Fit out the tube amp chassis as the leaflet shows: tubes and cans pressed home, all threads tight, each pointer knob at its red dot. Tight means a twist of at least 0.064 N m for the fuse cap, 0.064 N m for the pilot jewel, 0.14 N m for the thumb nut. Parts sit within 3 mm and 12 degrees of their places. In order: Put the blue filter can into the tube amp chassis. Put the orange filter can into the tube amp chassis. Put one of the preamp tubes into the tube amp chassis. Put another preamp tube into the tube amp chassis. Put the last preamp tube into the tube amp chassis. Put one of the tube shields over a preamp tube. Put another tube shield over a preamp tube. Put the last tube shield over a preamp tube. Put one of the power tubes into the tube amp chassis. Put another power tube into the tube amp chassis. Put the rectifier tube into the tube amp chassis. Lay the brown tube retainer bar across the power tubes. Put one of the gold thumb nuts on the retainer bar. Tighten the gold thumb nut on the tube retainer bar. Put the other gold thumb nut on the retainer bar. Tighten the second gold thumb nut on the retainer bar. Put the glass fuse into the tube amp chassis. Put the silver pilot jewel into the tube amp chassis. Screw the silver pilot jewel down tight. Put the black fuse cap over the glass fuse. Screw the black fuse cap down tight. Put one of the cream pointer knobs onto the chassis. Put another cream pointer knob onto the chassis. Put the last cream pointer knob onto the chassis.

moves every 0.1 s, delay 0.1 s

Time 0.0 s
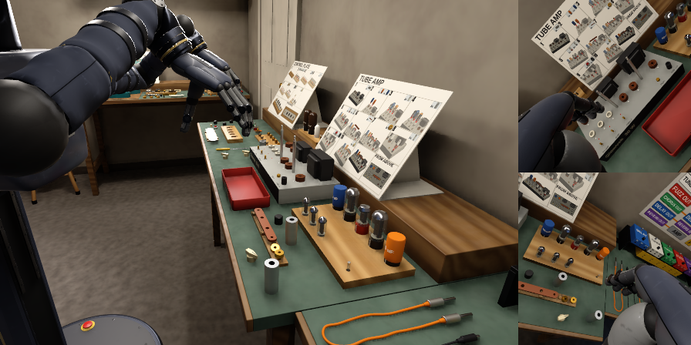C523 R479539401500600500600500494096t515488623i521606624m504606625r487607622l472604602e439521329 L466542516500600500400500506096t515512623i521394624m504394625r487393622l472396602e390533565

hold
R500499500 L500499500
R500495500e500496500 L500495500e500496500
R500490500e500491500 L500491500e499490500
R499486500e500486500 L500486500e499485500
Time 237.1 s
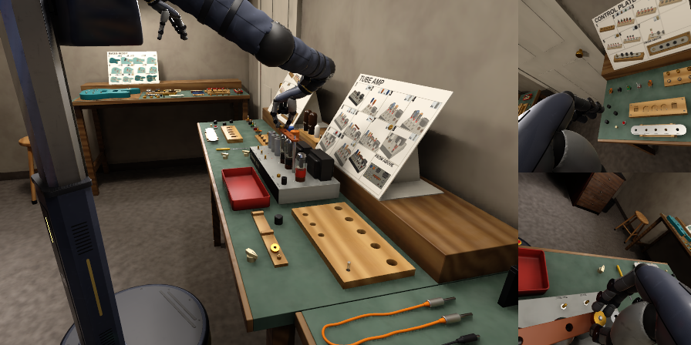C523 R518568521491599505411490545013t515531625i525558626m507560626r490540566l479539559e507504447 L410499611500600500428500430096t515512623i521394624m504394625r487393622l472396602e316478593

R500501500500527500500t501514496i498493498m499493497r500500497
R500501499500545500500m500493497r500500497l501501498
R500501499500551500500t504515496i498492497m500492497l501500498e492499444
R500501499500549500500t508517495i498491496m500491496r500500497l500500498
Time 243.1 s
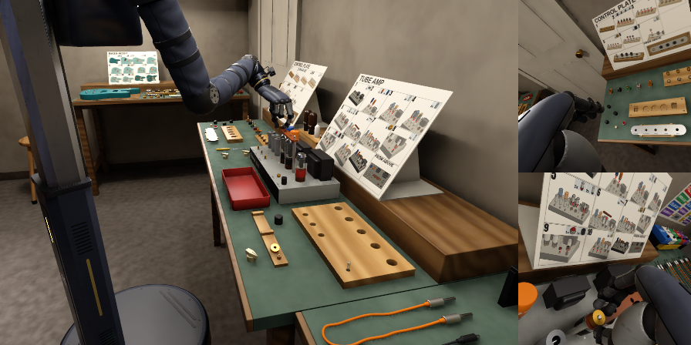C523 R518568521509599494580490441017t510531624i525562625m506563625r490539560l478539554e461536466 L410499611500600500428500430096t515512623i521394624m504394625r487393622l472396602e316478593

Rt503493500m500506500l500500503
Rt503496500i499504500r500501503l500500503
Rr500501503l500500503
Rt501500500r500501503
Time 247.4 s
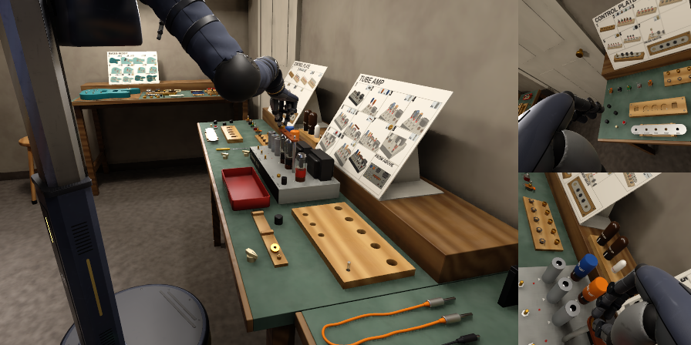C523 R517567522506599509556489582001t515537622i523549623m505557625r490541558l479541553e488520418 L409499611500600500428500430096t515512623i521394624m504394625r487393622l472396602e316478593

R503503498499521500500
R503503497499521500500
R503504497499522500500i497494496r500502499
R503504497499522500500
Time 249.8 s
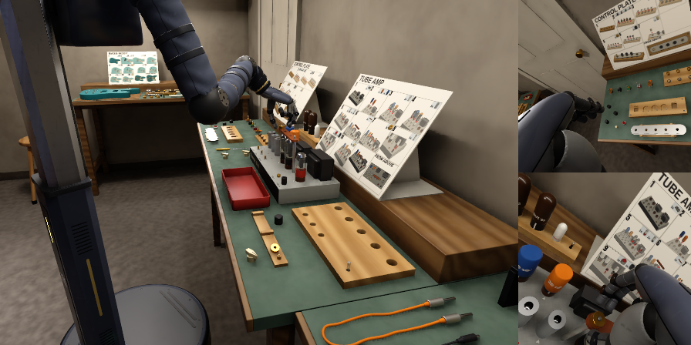C523 R518568521510599502598489515031t515524625i524570625m506570625r490540566l479539559e470536439 L410499611500600500428500430096t515512623i521394624m504394625r487393622l472396602e316478593

R500501497500447501500
R501500497501447501500e545457455
R501499499501451501500
R501499500501455501500
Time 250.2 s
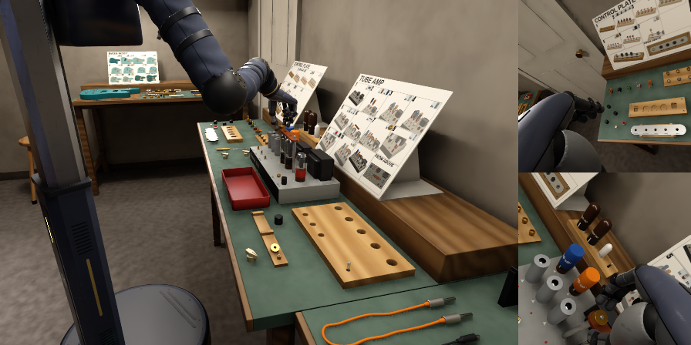C523 R518568521507600506566491575031t515524625i524570625m506570625r490540566l479539559e484524421 L410499611500600500428500430096t515512623i521394624m504394625r487393622l472396602e316478593

R501498500501466501500
R502498499502483501500
Rt498502499i500495500m500495500
hold
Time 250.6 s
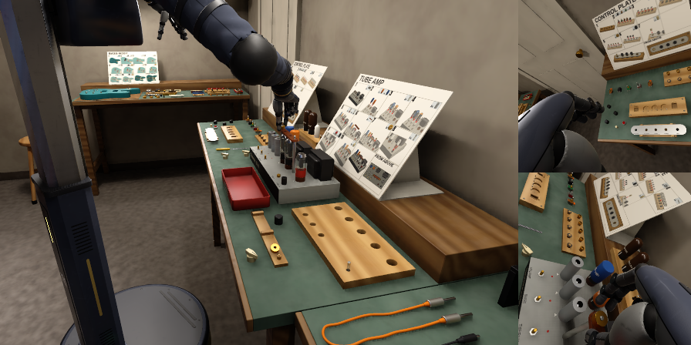C523 R518568521503600509524490597032t518523625i524570625m506570625r490540566l479539559e496510416 L410499611500600500428500430096t515512623i521394624m504394625r487393622l472396602e316478593

R502500500500500500500i500495500m500495500
Rt497500500i500495500m500495500
Ri500495500m500495500
Ri500495500m500494500
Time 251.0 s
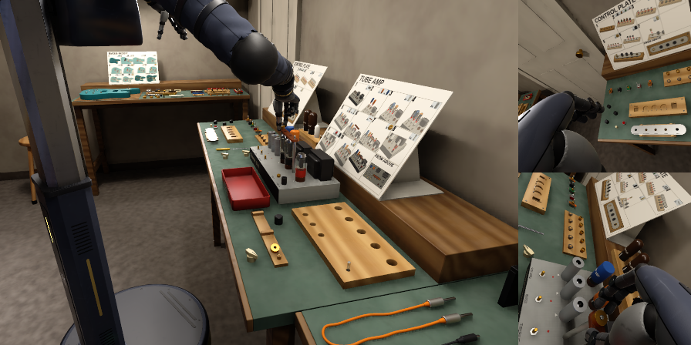C523 R518568521502600510524490597025t518524624i524564625m506564626r490540566l479539559e497510416 L410499611500600500428500430096t515512623i521394624m504394625r487393622l472396602e316478593

Ri500495500m500499500
Ri500495500
Ri500494500
Rt497506499i499498499m500496499
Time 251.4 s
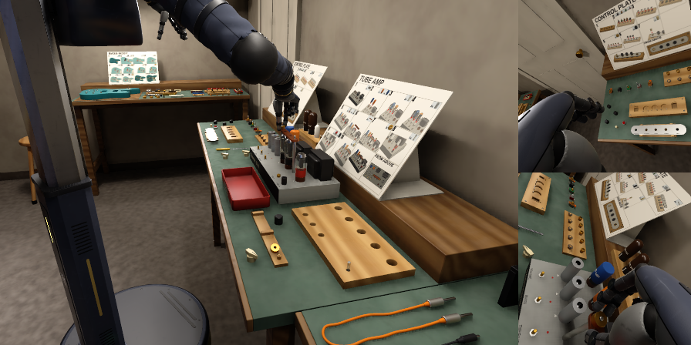C523 R518568521502599510524490597023t518522625i524558626m506562626r490540566l479539559e497510416 L409499611500600500428500430096t515512623i521394624m504394625r487393622l472396602e316478593

Rt498516496i498494497m500491497r500500498l500500498
Rt500528492i497489495m500486494r500500497
Rt501535487i497484493m499483491r500500497l501500497
Rr500500497
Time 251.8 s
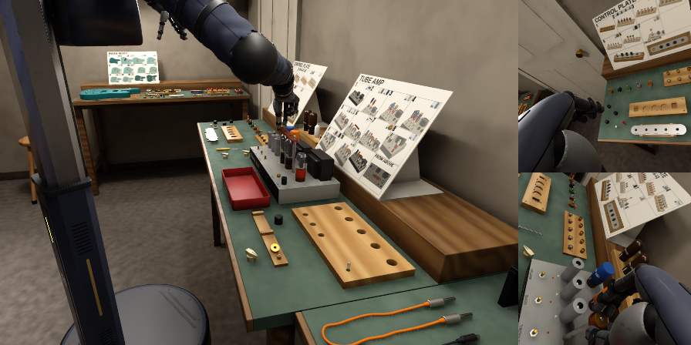C523 R517568522502599510524490597014t520529624i523556625m506560626r490540564l478539558e497510416 L409499611500600500428500430096t515512623i521394624m504394625r487393622l472396602e316478593

Rt496524489i497485493m499482491r500500497l501501498
Rt495517492i497488495m500484492r500500497l500500498
R503501496499504499500i497487495m500484493r500500497l500500498
R502502495499511499500t494514494i497489496m499487494l500500498
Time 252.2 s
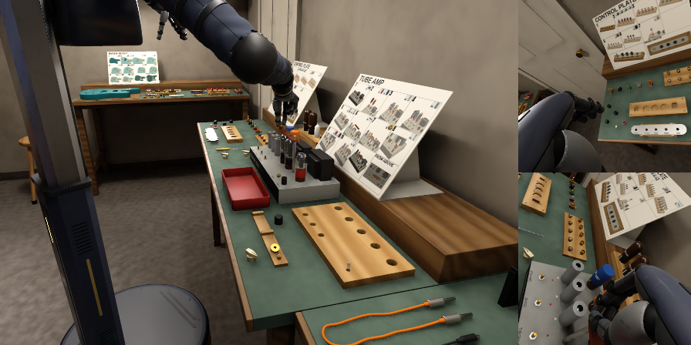C523 R517568523502599510523489597000t524542620i524551624m506556624r490540561l479540555e497510416 L409499612500600500428500430096t515512623i521394624m504394625r487393622l472396602e316478593

R502502495499518500500t493510497i497491497m500489496r500501498l500501498
R502503495499521500500t492505499i497494498m498491497
R502503495499521500500t492500501i499497499m499494499r499502500l500501500
R502504495499521500500t492497501i500498499m499495499r500501502l500500502
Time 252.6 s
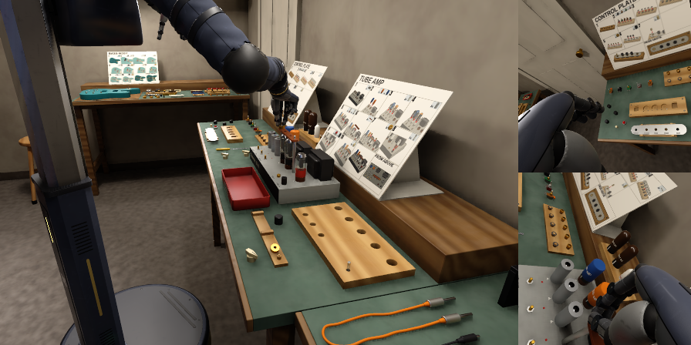C523 R517567523505599510544489589000t524541621i523551625m507555625r490541558l479541553e492516417 L409499612500600500428500430096t515512623i521394624m504394625r487393622l472396602e316478593

R502504495499521500500r500500503
R502505495499521500500t493501500i500496499m499493498l501499502
R502505495498521500500t495504499i499496499m499492497
R502506495498521500500
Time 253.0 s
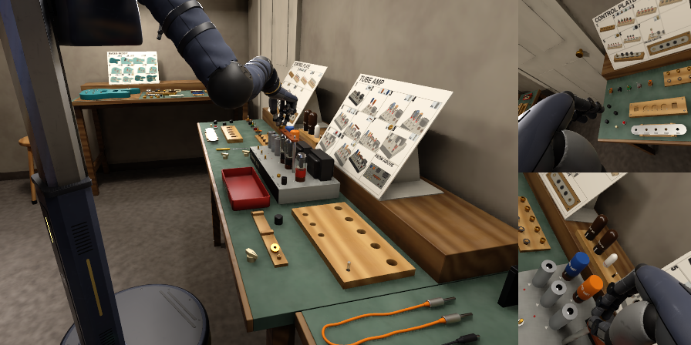C523 R517567523507599509568488573001t521537623i523550624m507556626r490541561l478540555e484524420 L409499611500600500428500430096t515512623i521394624m504394625r487393622l472396602e316478593

R502506494498521501500t496507498i499496499m499491497
R501506494498521501500
R501507494498521501500t497510497i499495499m499490496
R501507494499521501500
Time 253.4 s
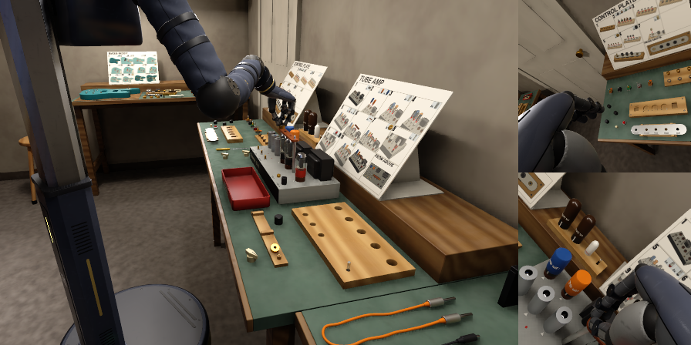C523 R518566523509599506586489550001t519537623i523548624m507556626r490541561l479540555e477531428 L409499612500600500428500430096t515512623i521394624m504394625r487393622l472396602e316478593

R500507494498521501500t498512496i499495498m499488495r500500499l500500499e488510520
R500507495498521501500t499514495i499495497
R500507495498517501500t499512495i500500499m498489495
R499507495499510501500t499503498i502509502m498497497r500500502l500500502
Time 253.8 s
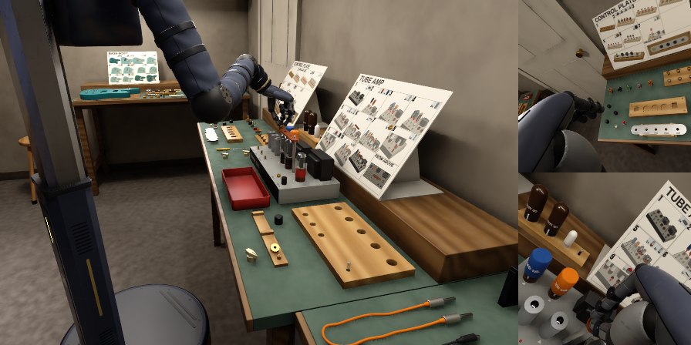C523 R518566523511599503597489523000t517536624i523547624m508557626r490541560l479540555e471535437 L409499611500600500428500430096t515512623i521394624m504394625r487393622l472396602e316478593

Rt498492500i501515502m500508499l500498503
Rt499487501i501520501m499512499
Rt498485502i500515500m500513500r500500502l500499503
Rt497485502m499508500
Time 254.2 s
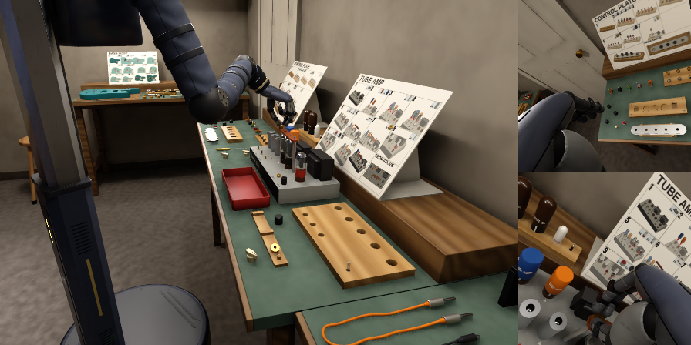C523 R518567522511599502598489514013t517534623i524560626m507563625r490541562l479538557e470536439 L409499611500600500428500430096t515512623i521394624m504394625r487393622l472396602e316478593

R500501500t499495501m499502500r500500502
Rt500501500r500500502
hold
hold
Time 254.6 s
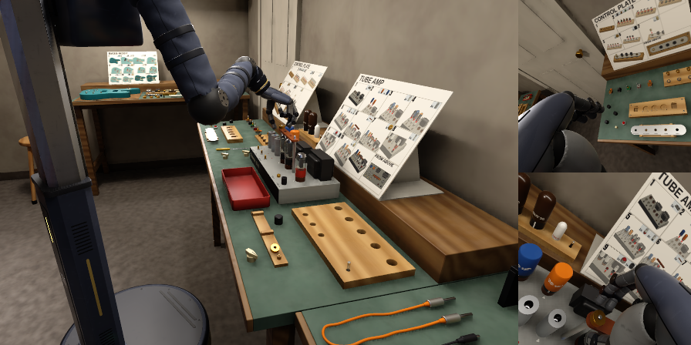C523 R518568521510599501598490514033t515521625i524569626m506570625r490541565l478538559e469536439 L410499611500600500428500430096t515512623i521394624m504394625r487393622l472396602e316478593

hold
hold
hold
hold
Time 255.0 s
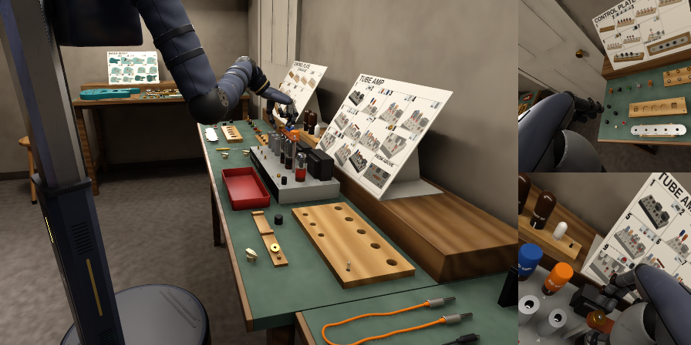C523 R518568521510599501598490514031t515524624i524569626m506570625r490541565l478538559e469536439 L410499611500600500428500430096t515512623i521394624m504394625r487393622l472396602e316478593

hold
hold
R500500501
hold
R500500500
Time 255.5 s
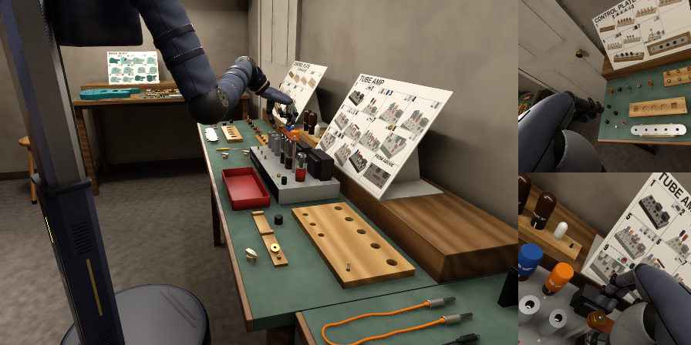C523 R518568522510599502598490514031t515524624i524569626m506570625r490541565l478538559e469536439 L410499611500600500428500430096t515512623i521394624m504394625r487393622l472396602e316478593

hold
R500500499500498500500
R500500499500480500500
R500499499500459500500
R501499498500448500500e540467448
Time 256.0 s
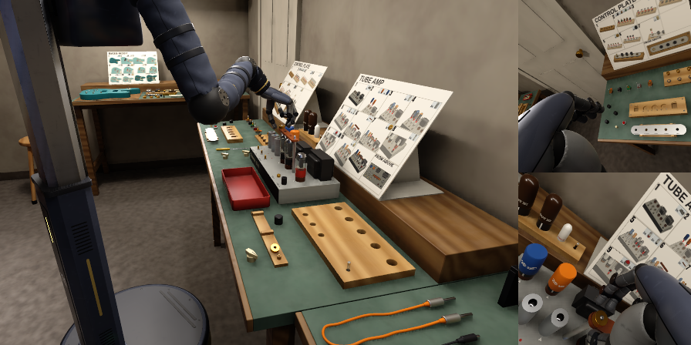C523 R518568522510599502596490526031t515524624i524569626m506570625r490541565l478538559e471535435 L409499611500600500428500430096t515512623i521394624m504394625r487393622l472396602e316478593

R501499498500446500500
R501499498500450501500
R500499499501455501500
R501499500501465501500
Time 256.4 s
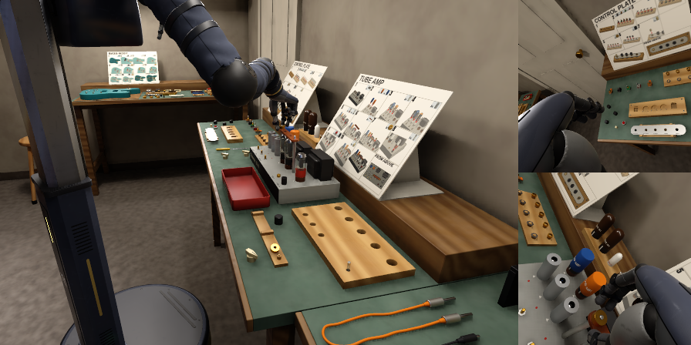C523 R518568521506600507553491585031t515524624i524569626m506570625r490541565l478538559e489519418 L410499611500600500428500430096t515512623i521394624m504394625r487393622l472396602e316478593

R502499500501481501500
Ri500494500m500495500
hold
Ri499494500m500495500
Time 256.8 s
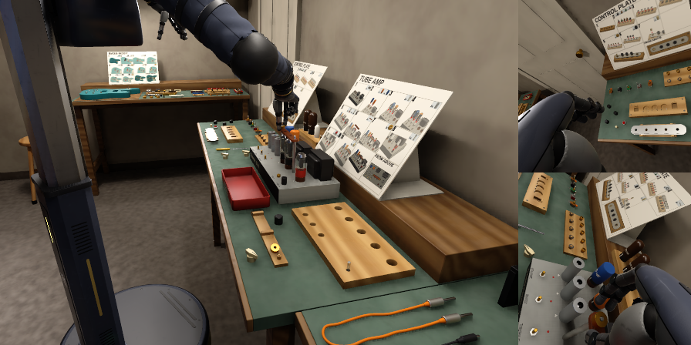C523 R517568521502600509523490597031t517522625i524568626m506569625r490541565l478538559e497510416 L409499611500600500428500430096t515512623i521394624m504394625r487393622l472396602e316478593

Ri499494500m500495500
Ri500494500m500495500
Ri500494500m500495500
Ri500494500m501500500
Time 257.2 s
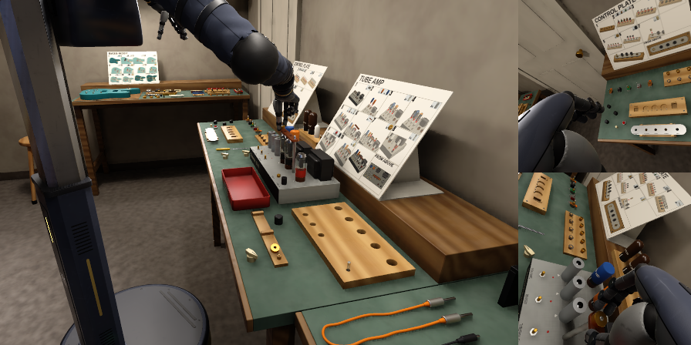C523 R518568521502600510523490597023t518523625i524560626m506562625r490541565l478538559e497510416 L410499611500600500428500430096t515512623i521394624m504394625r487393622l472396602e316478593

Rt497504499i500498499m500499499
Rt498514497i499494497m500495497r500500499l501501499
Rt499525493i497489495m499489495r500500497l501501498
Rt501535487i496484493m499484493l501500497
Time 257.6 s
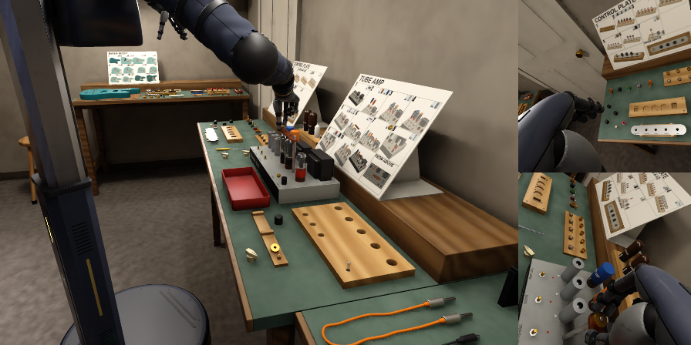C523 R518568521502600510523490597021t518523625i524557625m506561625r490541565l479539559e497510416 L410499611500600500428500430096t515512623i521394624m504394625r487393622l472396602e316478593

Rm499485493r500500497l501500497
Rt499523490i498486494m499485493r499500497
Rt498521491l500500498
R503502498500503500500r500500497l500500498
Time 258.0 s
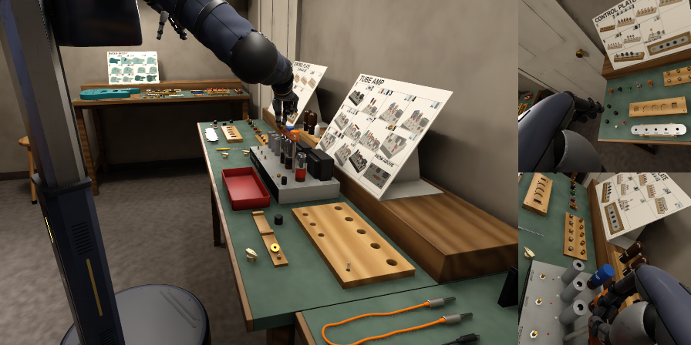C523 R517567522502599510523490597001t521538621i522550623m505558624r490541562l480539556e497510416 L409499611500600500428500430096t515512623i521394624m504394625r487393622l472396602e316478593

R503503498500511500500t499521490l500500498
R503503498499518499500r500501497l500501498
R503503498499520499500l500501498
R503503498499521500500t499521490
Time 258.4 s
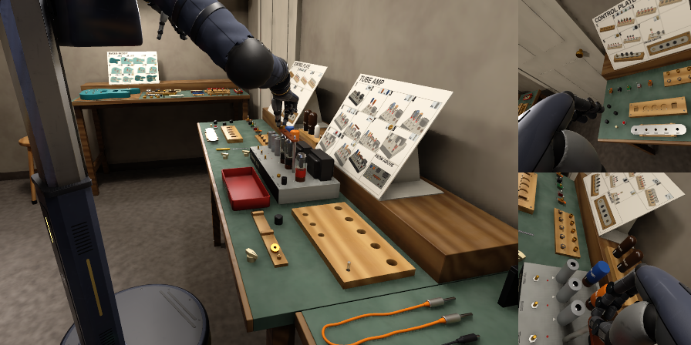C523 R517567522504599510536489593000t520538621i523548622m504558624r490541559l479539553e494513416 L409499611500600500428500430096t515512623i521394624m504394625r487393622l472396602e316478593

R503503497499521500500r500501498l500501499
R503503497499521500500l500501499
R503503497499521500500
R502504497499521500500
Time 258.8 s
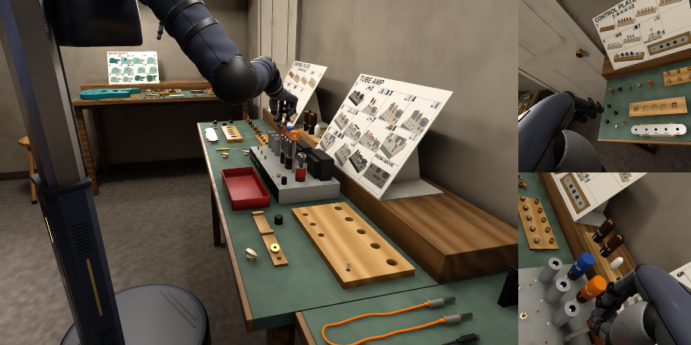C523 R517567522506599509561489579000t518537622i523547622m505558624r490542556l478541552e486521419 L409499611500600500428500430096t515512623i521394624m504394625r487393622l472396602e316478593

R502504497499521500500
R502504497499522500500
R502504497499522500500
R502504496499521500500
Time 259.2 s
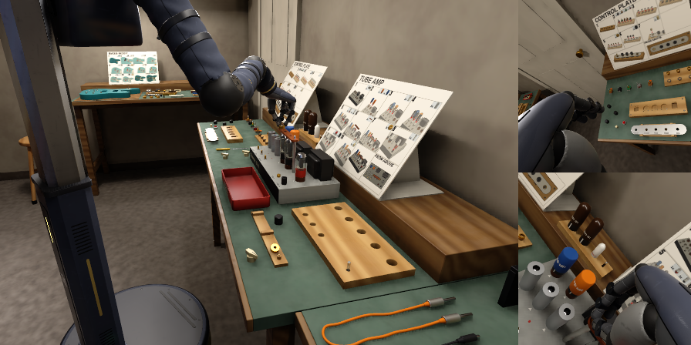C523 R517567522509599507581489557000t516538621i523546622m505559625r490542556l478541551e479529425 L409499611500600500428500430096t515512623i521394624m504394625r487393622l472396602e316478593

R502504496499521501500e488510519
R502504496499521501500
R502504496499521500500
R501504496499519500500t505519491i498497498m500485493r499501500
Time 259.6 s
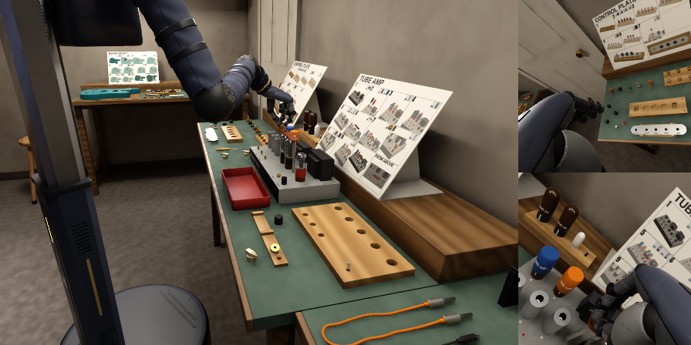C523 R517567523510599504594489531000t513538621i522545621m505559625r490542556l478541551e473534434 L409499612500600500428500430096t515512623i521394624m504394625r487393622l472396602e316478593

R500504496499511501500t503509497i500505501m501494496r500500503l500500501
Rt501493502i501516504m502505500r500499504l501499505
Rt501485503i502522504m502511500r500498508l501498507
Rt500483504i502521504m501512501r500499504l501498506
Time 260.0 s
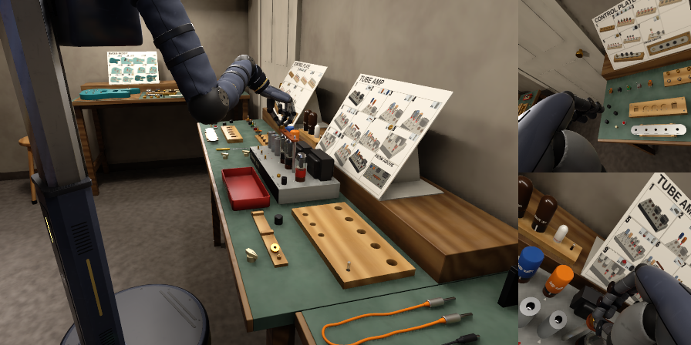C523 R518567522511599502598489515000t515539621i522549621m505560624r490542558l478541553e470536439 L409499611500600500428500430096t515512623i521394624m504394625r487393622l472396602e316478593

R501504499t500484503i501521503m500508501l500499504
Rt500495501r500500502
Rt500500499i500502500m500499500
Rt500502500i500497500m500499500
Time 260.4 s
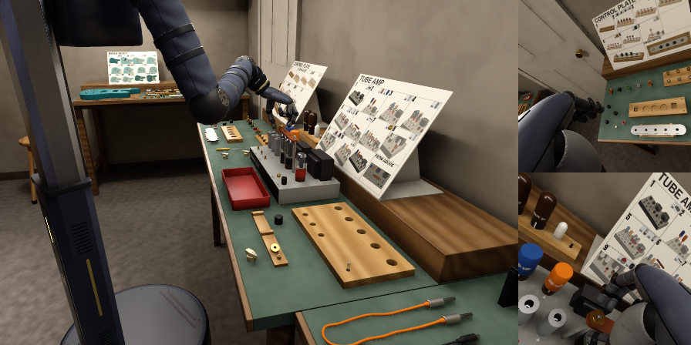C523 R518568521510599501598490515035t515522625i524573626m506571625r490541563l479539559e470536439 L410499611500600500428500430096t515512623i521394624m504394625r487393622l472396602e316478593

Rr500500502
hold
hold
hold
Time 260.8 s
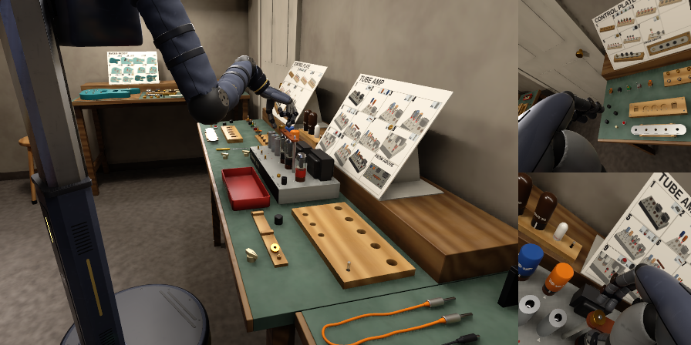C523 R518568521510599501598490515031t515524625i523570625m506570625r490540566l479539559e470536439 L409499611500600500428500430096t515512623i521394624m504394625r487393622l472396602e316478593

hold
Rt500501500i500499500
hold
hold
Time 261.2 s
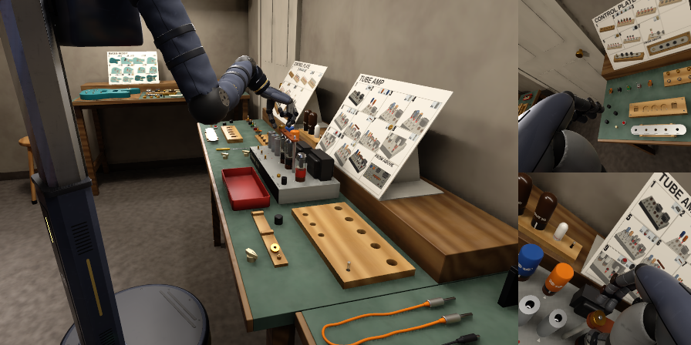C523 R518568521510599501598490515031t515524625i523570625m506570625r490540566l479539559e470536439 L410499611500600500428500430096t515512623i521394624m504394625r487393622l472396602e316478593

R500492500
R500484500
R501485500
hold
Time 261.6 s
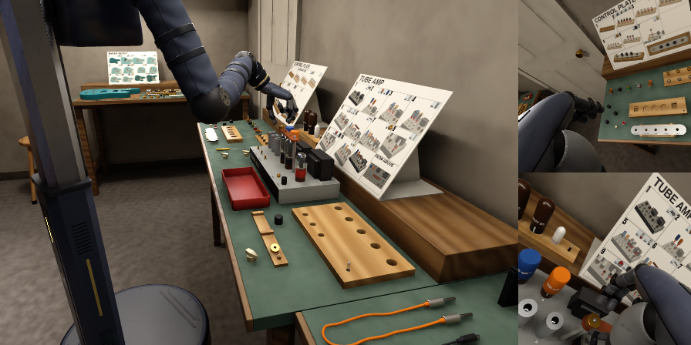C523 R518563521510599502598490515030t515524625i523569625m506570625r490540566l479539559e470536439 L410499611500600500428500430096t515512623i521394624m504394625r487393622l472396602e316478593

hold
hold
hold
R500503500500478500500t500499500i500501500
R501505499500456500500e528478451
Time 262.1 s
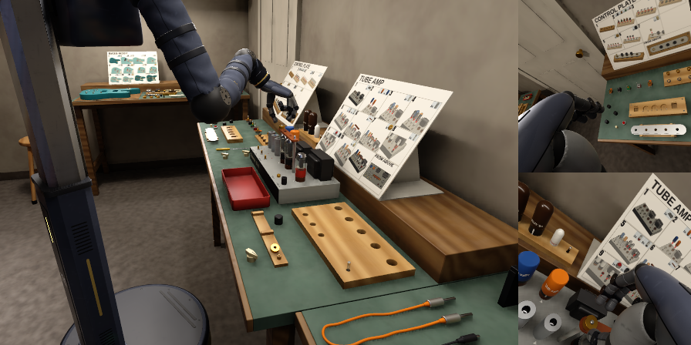C523 R518563522510599502598490518030t515524625i523569625m506570625r490540566l479539559e471535440 L410499611500600500428500430096t515512623i521394624m504394625r487393622l472396602e316478593

R501506497500447500500e538466445
R501506497500447501500e541459455
R500505499501451501500e540457468
R501504500501456501500e537458481
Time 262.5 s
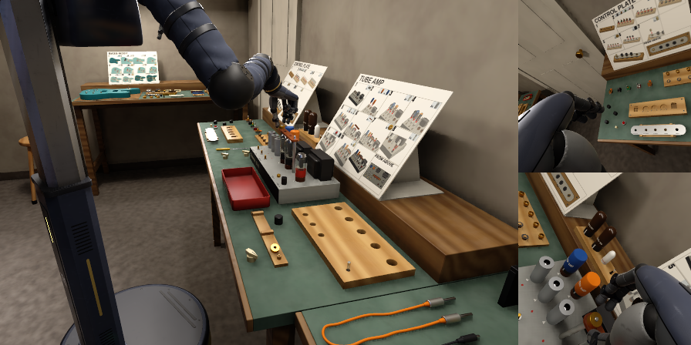C523 R518566521507600507559491581031t515524625i523570625m506570625r490540566l479539559e485523420 L410499611500600500428500430096t515512623i521394624m504394625r487393622l472396602e316478593

R501504500501466501500
R502504500502482501500
R500504500t500506500i500495500m500495500
hold
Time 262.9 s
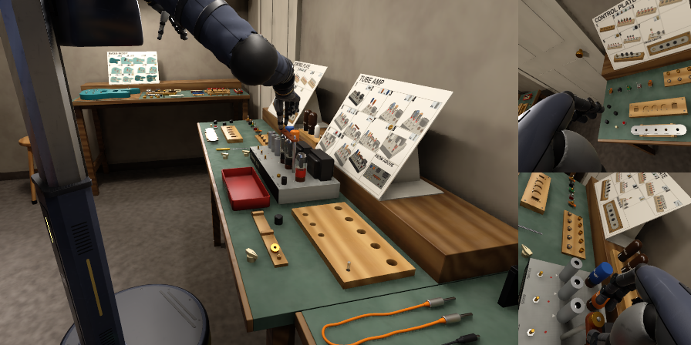C523 R518567522502599510523490597032t515523625i523570625m506570625r490540566l479539559e496510416 L410499611500600500428500430096t515512623i521394624m504394625r487393622l472396602e316478593

Ri500495500m500495500
Rt500506500i500494500m500495500
R501503501t500506500i500495500m500495500
Ri500494500m500495500
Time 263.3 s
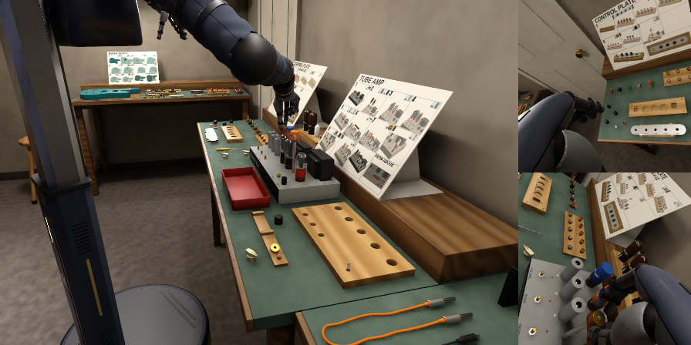C523 R518567521502599510523490597019t515528625i524563626m506563625r490540566l479539559e496510416 L409499611500600500428500430096t515512623i521394624m504394625r487393622l472396602e316478593

Rt500507499i500494500m500495500
Rt500503499i500494500m500495500
R500503500500504500500t500509498i499497499m500497499
R500503500500512500500t502521493i498491496m500492496r500500497l500501498
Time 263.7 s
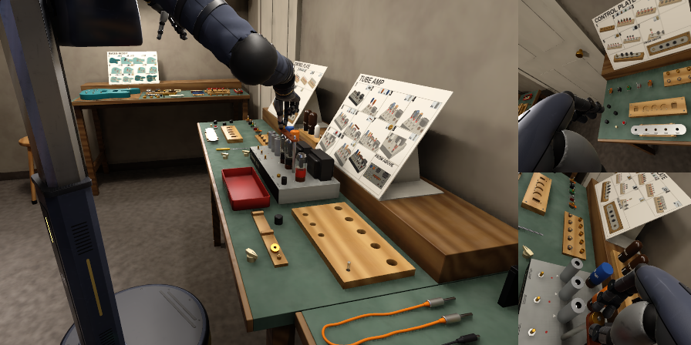C523 R518567521502599510524490597013t515530625i524558626m506559626r490540566l479539559e496510416 L409499611500600500428500430096t515512623i521394624m504394625r487393622l472396602e316478593

R499503500500518500500t503533486i497486493m499487492l501500497
R500503500500520500500t505536484i497485493m499485492r500500497l501501497
R500503500500521500500t506535484i497485494m499484492r500500497l501501498
R501504501499521499500t506533485i498489496m500483491r500500497l501500498
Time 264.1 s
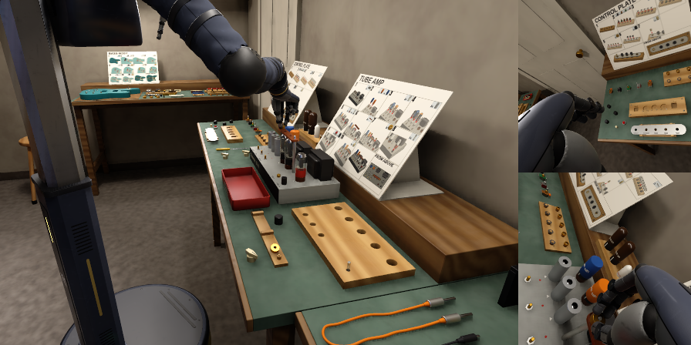C523 R518567521504599510547489588003t514539623i523555624m506559625r490540563l479540556e491516416 L409499611500600500428500430096t515512623i521394624m504394625r487393622l472396602e316478593

R502505501499521500500t505526488i498488495m500485492r500500497l500500498
R501505500499521500500t506527487m498484492r500500497l500500498
R500505500500520500500
R501505500500520500500t506527486m498484491r500501497l500501498
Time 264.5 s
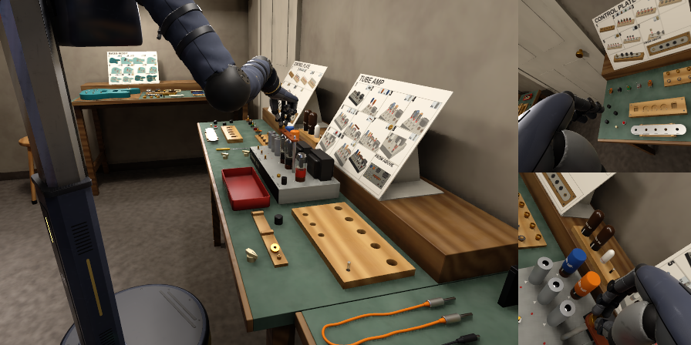C523 R518567521508599508570489570001t512540623i523553624m506558625r490540559l479540554e483524420 L409499611500600500428500430096t515512623i521394624m504394625r487393622l472396602e316478593

R501505500499521500500
R501505500499521501500
R500505500500521501500r499501499l500501498
R500505500500521500500
